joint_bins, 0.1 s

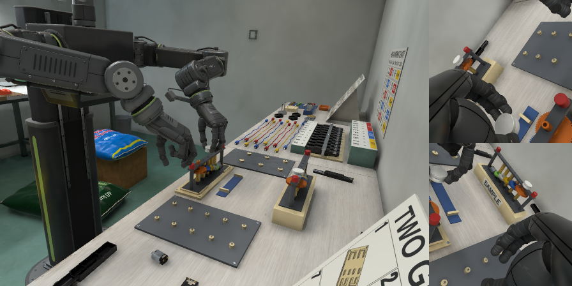R joints 104 62 -112 112 -97 42 -155, 519 -198 135, -5 9 -99, 87 50 0, 26, tips 12 20 105, 20 59 105, 5 58 105, -8 33 55, -18 33 50. L joints 88 21 -95 104 51 -71 71, 523 -33 120, 1 1 -100, -94 33 0, 20, tips 13 -22 104, 20 -54 105, 6 -56 105, -9 -35 47, -18 -35 43. Torso joints 657. Base. Camera 829 -677 377, -39 86 -33, 90 43 6

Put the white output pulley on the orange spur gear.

128 128 128 128 128 128 128 82 128 128 128 128 128 128 128 128 128 128 128 128 128 128 128 130 125 124 128 128 129 133 17 128 128 128 128 128 128 128 128 128 128 128 128 128 128 128 128 128 128 128
